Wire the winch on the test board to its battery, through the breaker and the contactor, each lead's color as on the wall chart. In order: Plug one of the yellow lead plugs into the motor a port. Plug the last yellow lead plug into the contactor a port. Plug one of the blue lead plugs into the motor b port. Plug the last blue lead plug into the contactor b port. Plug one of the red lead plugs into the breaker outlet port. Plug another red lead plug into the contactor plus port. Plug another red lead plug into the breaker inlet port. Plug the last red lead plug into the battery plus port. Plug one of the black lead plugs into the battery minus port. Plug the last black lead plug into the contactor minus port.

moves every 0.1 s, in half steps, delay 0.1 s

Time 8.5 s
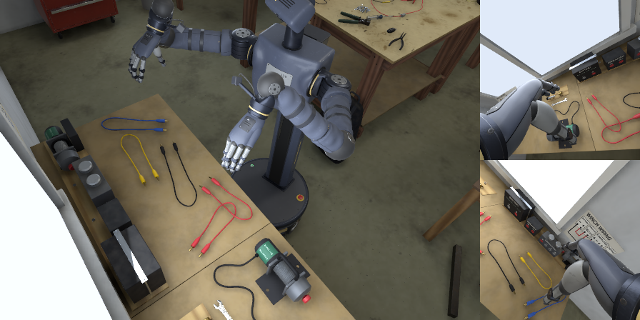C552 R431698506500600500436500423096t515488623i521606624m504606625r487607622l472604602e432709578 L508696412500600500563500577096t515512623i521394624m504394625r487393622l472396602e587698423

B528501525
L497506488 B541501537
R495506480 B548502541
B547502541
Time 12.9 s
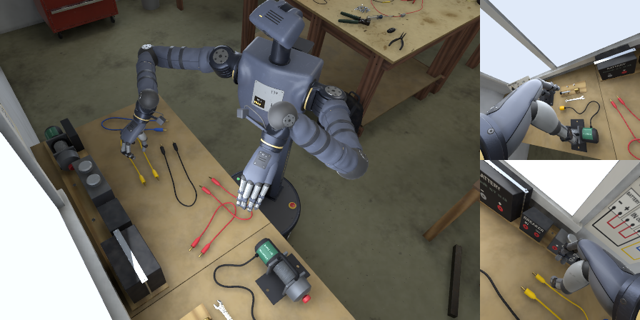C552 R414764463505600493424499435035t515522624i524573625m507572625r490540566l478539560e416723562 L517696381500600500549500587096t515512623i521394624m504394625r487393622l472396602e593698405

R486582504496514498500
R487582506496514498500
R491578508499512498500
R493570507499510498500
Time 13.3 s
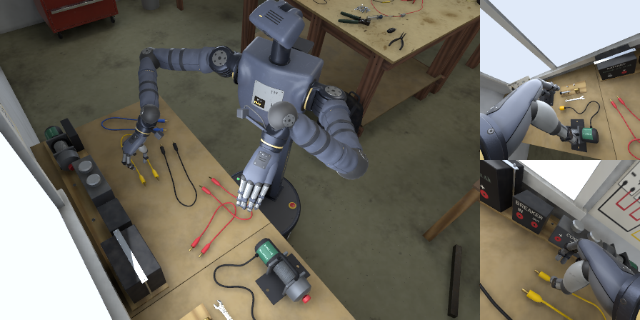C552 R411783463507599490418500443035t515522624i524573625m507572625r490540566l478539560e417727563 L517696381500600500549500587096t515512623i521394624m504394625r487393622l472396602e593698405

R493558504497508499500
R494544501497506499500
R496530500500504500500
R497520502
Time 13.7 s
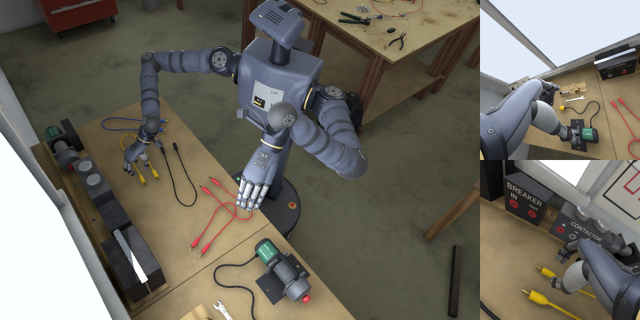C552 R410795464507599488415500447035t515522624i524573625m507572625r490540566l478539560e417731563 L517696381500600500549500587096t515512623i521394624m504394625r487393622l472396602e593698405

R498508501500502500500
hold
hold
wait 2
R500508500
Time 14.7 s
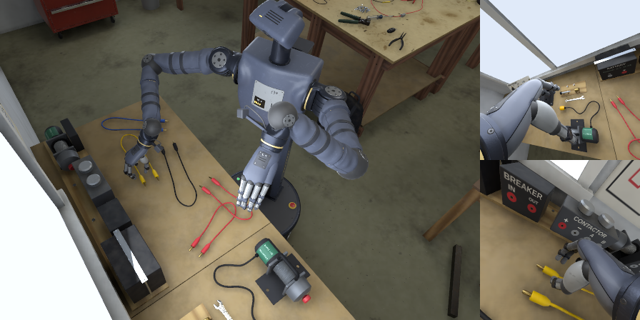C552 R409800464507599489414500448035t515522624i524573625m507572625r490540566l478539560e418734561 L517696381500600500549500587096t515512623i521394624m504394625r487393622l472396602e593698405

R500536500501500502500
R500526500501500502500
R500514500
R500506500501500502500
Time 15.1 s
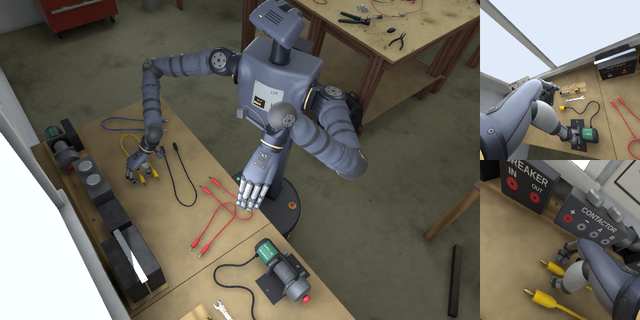C552 R409808464505599491414500448035t515522624i524573625m507572625r490540566l478539560e418737559 L517696381500600500549500587096t515512623i521394624m504394625r487393622l472396602e593698405

Rm500502501
hold
Rt500499501m500502502
Rt500503501i500497501m500498502
Rt500511500i500490500m500490501
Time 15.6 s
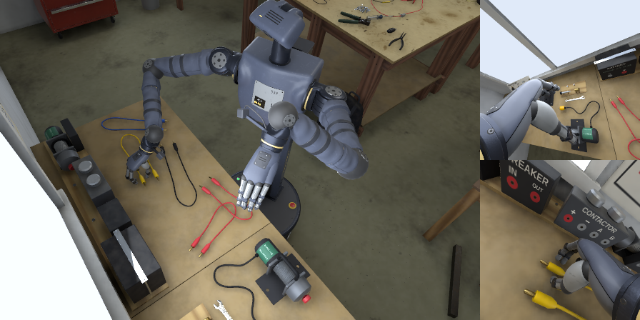C552 R409808464504599491415499448035t515522624i524573625m506571625r490540566l478539560e419738559 L517696381500600500549500587096t515512623i521394624m504394625r487393622l472396602e593698405

Rt500513500i500489500m500489500
Rt500503500i500496500m500497500
R503506501t501512497i499494499m499495498r500500498l501500498
Rt502524490i498488496m499489495r500500497
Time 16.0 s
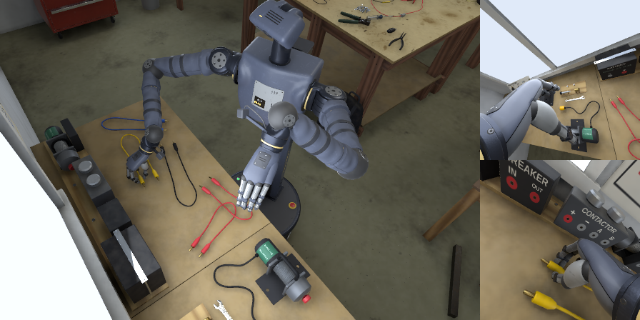C552 R409808464504599491415499448016t515532624i524563625m507563625r490540566l478539560e419738559 L517696381500600500549500587096t515512623i521394624m504394625r487393622l472396602e593698405

Rt503531486i498484494m499485494l501500497
Rt503527487r500500497
R503496501t503526488m499486494r500500497l501501497
R504488502501502497500r500500497
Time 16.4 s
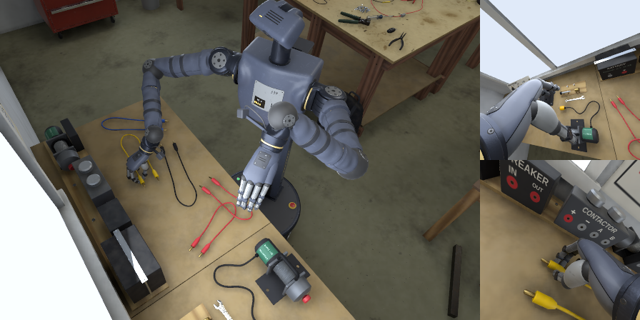C552 R409808464504599491414499448010t515537623i524562625m506562624r490540563l479539557e419738559 L517696381500600500549500587096t515512623i521394624m504394625r487393622l472396602e593698405

R500472504499506498500t503523490i497487495m500487495r500500497l500501498
R499460506500508500500t502517493i498490496m500490496r500500497l500500498
R496456509500512500500i498490497l500500498
R491456512502520499500t502517494r500501497l500501498
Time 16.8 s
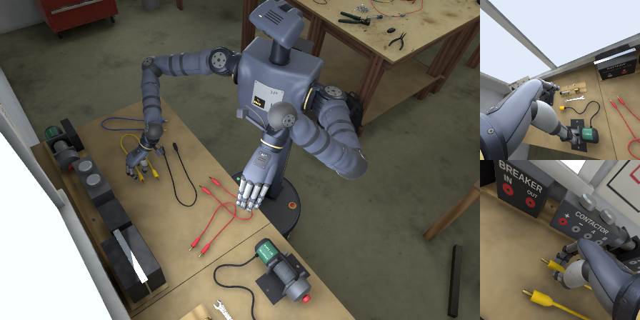C552 R409801465505599491412500452011t515536623i524561625m506561624r490540559l479540554e418736560 L517696381500600500549500587096t515512623i521394624m504394625r487393622l472396602e593698405

R486468516502526499500m500491496l500501498
R479482523503530501500t502519493m500490496
R470486531501532502500t502518493m500491496r500501499l500501499
R463486539500532500500
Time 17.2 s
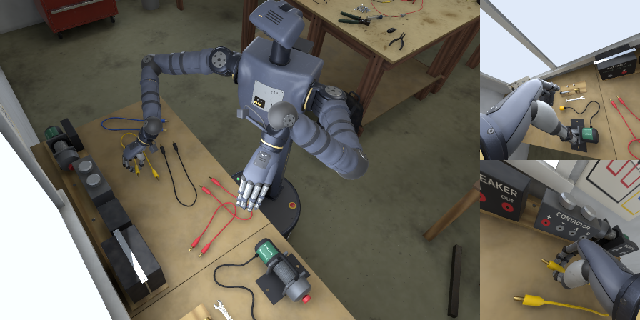C552 R405795469503600491404500472011t515535623i524561625m506561624r490541557l478541551e418734561 L517696381500600500549500587096t515512623i521394624m504394625r487393622l472396602e593698405

R460490549502530499500t502517494i499491497r499501499
R457492553503530501500
R456494554503530501500
R454494555503530501500
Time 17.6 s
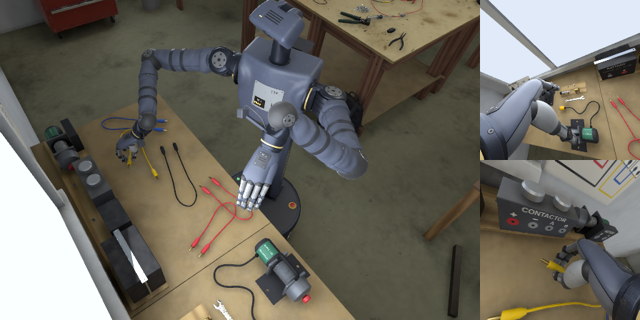C552 R396793480501600491400500495011t515535624i524561625m506561624r490542556l478542551e418730565 L517696381500600500549500587096t515512623i521394624m504394625r487393622l472396602e593698405

R454492555502528499500i498492497r500501500
R453492557500526500500t502517494m499492497
R453492557501526502500
R454494555503526501500
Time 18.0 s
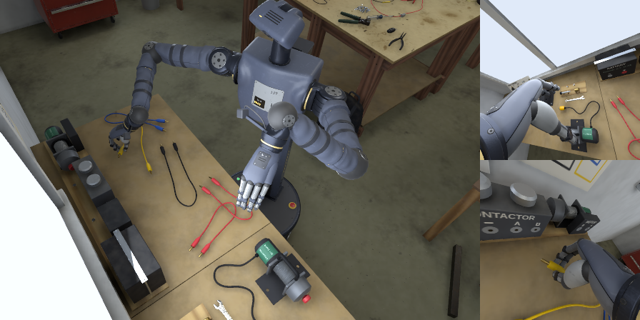C552 R385792492499600492401500516011t515535624i524561625m506561624r490543556l478542551e419724570 L517696381500600500549500587096t515512623i521394624m504394625r487393622l472396602e593698405

R451496554502526499500
R448496553502526499500
R447498552501526502500
R447498552501528502500
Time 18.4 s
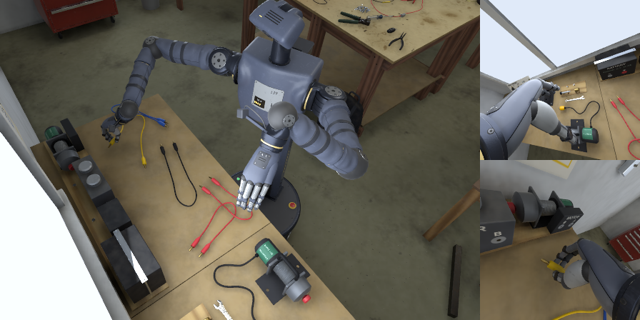C552 R374791504498600493407500536011t515535624i524561625m506561625r490543556l478542551e419720574 L517696381500600500549500587096t515512623i521394624m504394625r487393622l472396602e593698405

R450498552502528499500
R452500556502528499500
R452502556503528501500m500491496
R453506553503528501500
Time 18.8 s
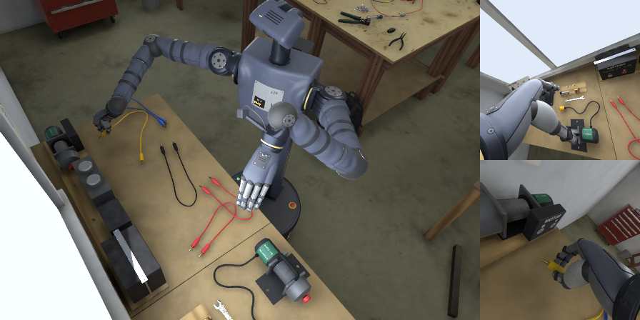C552 R362791517497600495417500555011t515535624i524561625m506561625r490543556l478542551e420719575 L517696381500600500549500587096t515512623i521394624m504394625r487393622l472396602e593698405

R453510553500528500500
R452514551500526500500
R455514549503524501500
R461512543503522501500t502518493i498491497m499490496
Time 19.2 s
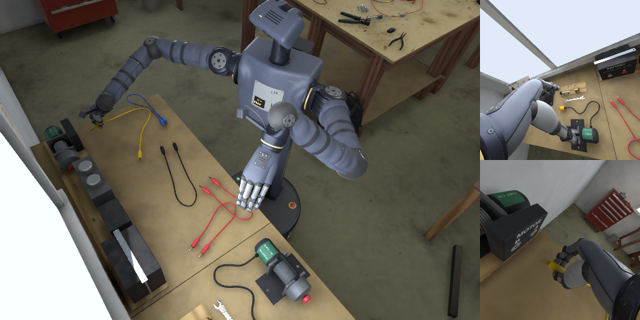C552 R352793528496600496430500571011t515535624i524561625m506561625r490543556l478542551e419721574 L517696381500600500549500587096t515512623i521394624m504394625r487393622l472396602e593698405

R468510536500518500500t502517494m500491496
R477508528500514500500
R484506519501510502500i499491497m500491496
R490504511501506502500
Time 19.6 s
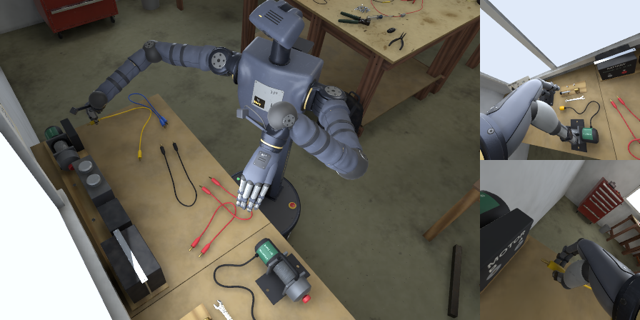C552 R345796536496600497439500580011t515535624i523561625m507561624r490543556l478542551e419724571 L517696381500600500549500587096t515512623i521394624m504394625r487393622l472396602e593698405

R496502505
hold
hold
R497500495
R494500490
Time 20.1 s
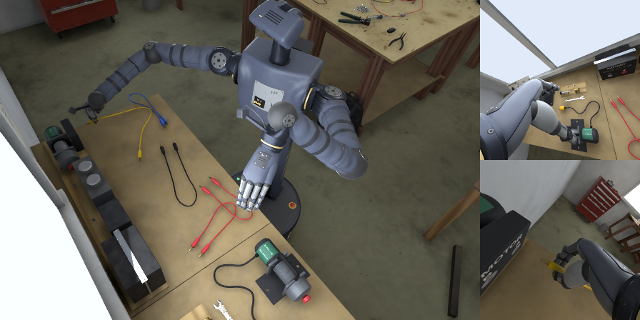C552 R344796537495600498441499581011t515535624i523561625m506561624r490543556l478542551e419724571 L517696381500600500549500587096t515512623i521394624m504394625r487393622l472396602e593698405

R488500484
R483498477e492510472
R480498472
R478498472
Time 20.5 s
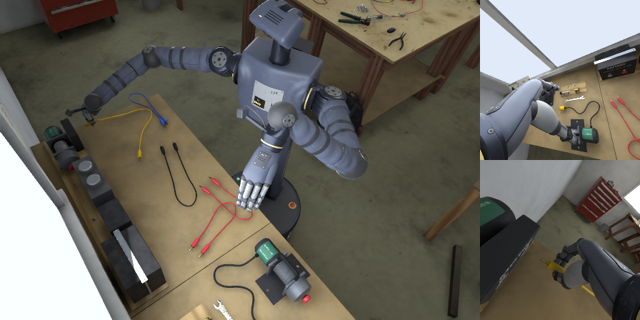C552 R341796533495600497441499581011t515535624i523561625m506561624r490543556l478542551e418727566 L517696381500600500549500587096t515512623i521394624m504394625r487393622l472396602e593698405

R478500476
R479500482500500500500
R485500491
R490500495
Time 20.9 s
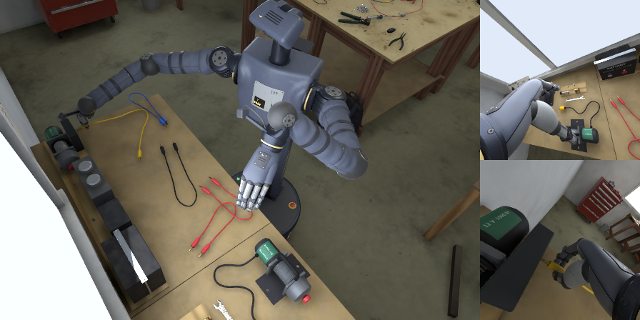C552 R336796528496600497441500581011t515535624i523561625m506561624r490543556l478542551e416730558 L517696381500600500549500587096t515512623i521394624m504394625r487393622l472396602e593698405

hold
hold
hold
R500500500
R496498498
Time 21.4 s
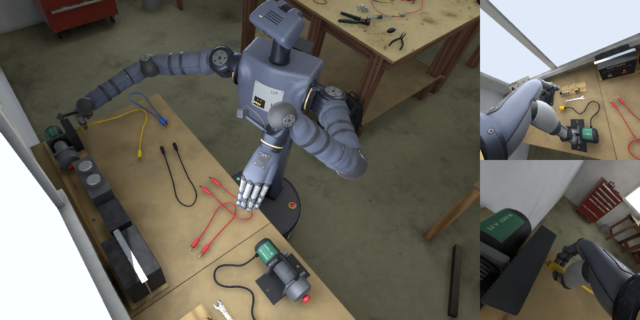C552 R335796527496600497441500581011t515535624i523561625m506561624r490543556l478542551e416731556 L517696381500600500549500587096t515512623i521394624m504394625r487393622l472396602e593698405

R494498494
R493498493
R493498493
R491500494
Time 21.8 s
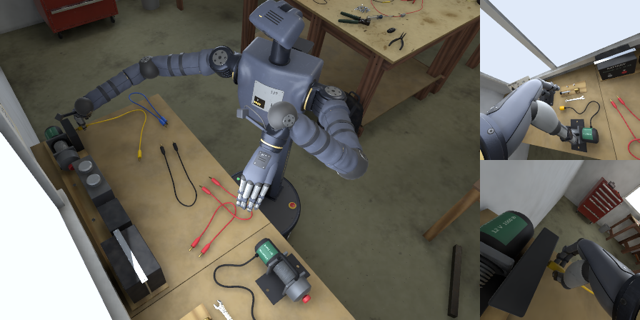C552 R334796526496600497441500581011t515535624i523561625m506561624r490543556l478542551e416732554 L517696381500600500549500587096t515512623i521394624m504394625r487393622l472396602e593698405

R491500494
R489498493t502518493m499490495
R488500491t503521492i499490497m499489495
R489502490t504524490i499489496m499487494
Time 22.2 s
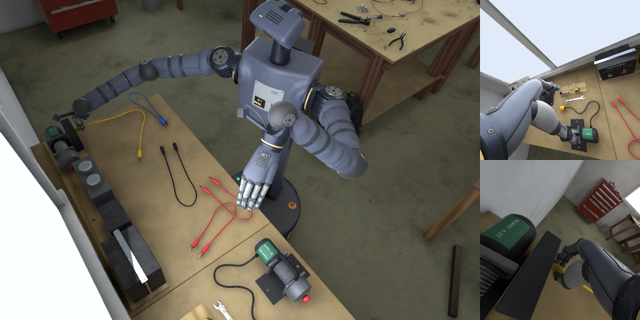C552 R332796525496600498441500581011t514535624i523561625m506561624r490543556l478542551e416732551 L517696381500600500549500587096t515512623i521394624m504394625r487393622l472396602e592698405

R490500492t504525489i498488496
Ri498489496
hold
R494500494
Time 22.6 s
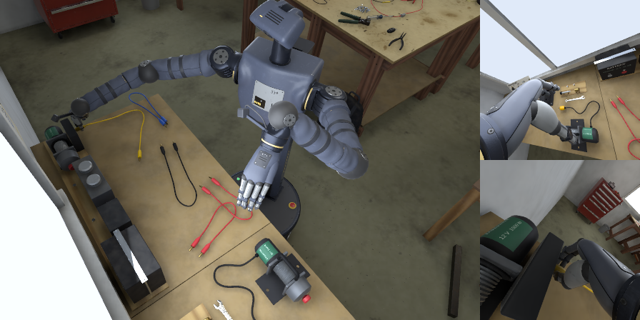C552 R331796525496600498441499581010t513535623i523560625m505561624r490543556l478542551e415733548 L517696381500600500549500587096t515512623i521394624m504394625r487393622l472396602e592698405

hold
Rt505524490
hold
R493500493
Rt506523491i499490497
R493500493
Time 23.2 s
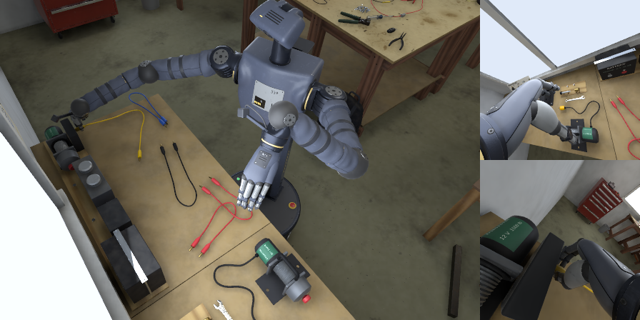C552 R331796525496600498441499581010t513535623i523560625m505561624r490543556l478542551e415733548 L518696381500600500549500587096t515512623i521394624m504394625r487393622l472396602e593698405

R492500491
R490500492
R489500490t506522491i499491496m500488494
Rt506521492i499492497m500489495
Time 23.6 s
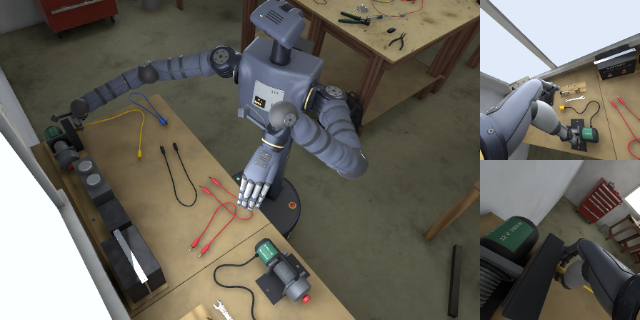C552 R331796525496600498441499581010t513535624i523560625m505560624r490543556l478542551e415733547 L518696381500600500549500587096t515512623i521394624m504394625r487393622l472396602e593698405

Rt507521492
Rt508522491
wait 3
Rt509523491i499491497m500488494
R491500494
hold
hold
R491500494494498499500
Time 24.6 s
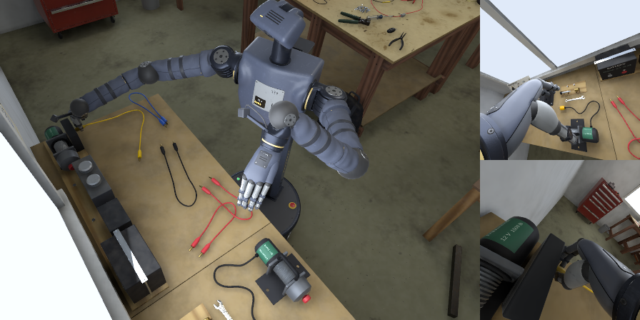C552 R331796525496600498441499581011t512534624i523560625m506560624r490543556l478542551e415733547 L518696381500600500549500587096t515512623i521394624m504394625r487393622l472396602e593698405

R490502495493498497500
R490502495491500496500
R490502495490500495500t510524490m500489495
R491502494490500495500
